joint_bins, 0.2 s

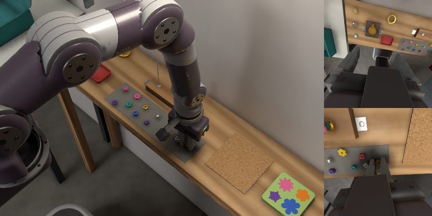R joints 11 68 17 85 1 10 -20, 447 -266 23, 0 0 -100, 13 -99 0, 16. L joints 0 37 10 96 0 37 0, 491 187 258, 0 0 -100, 0 -100 0, 94. Torso joints 905. Base. Camera -2 -655 976, 41 44 -80, 69 -72 -5

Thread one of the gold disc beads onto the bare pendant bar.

120 112 127 138 127 134 137 0 128 128 128 128 128 128 128 255 128 128 128 128
